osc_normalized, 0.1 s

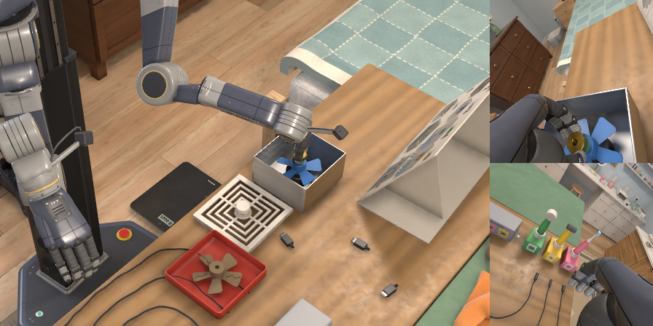R 385 -356 303, 0 0 -100, 96 -29 0, 62, tips 14 8 125, 21 85 125, 4 86 125, -12 86 122, -28 88 109. L 467 263 90, 0 0 -100, 43 -90 0, 21, tips 16 -28 124, 25 -65 125, 6 -64 125, -11 -43 56, -22 -42 51. Base. Camera 1098 -906 1465, -38 57 -73, 82 58 2

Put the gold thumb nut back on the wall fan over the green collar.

[0.000, 0.000, 0.000, 0.000, 0.000, 0.000, -0.30, 0.000, 0.000, 0.000, 0.000, 0.000, 0.000, 0.000, 0.000, 0.000, 0.000, 0.000, 0.000, 0.000, 0.000, 0.000, 0.005, 0.003, 0.000, -0.001, 0.000, -0.334, 0.87, 0.000, 0.000, 0.000, 0.000, 0.000, 0.000, 0.000, 0.000, 0.000, 0.000, 0.000, 0.000, 0.000, 0.000, 0.000, 0.000, 0.000, 0.000]
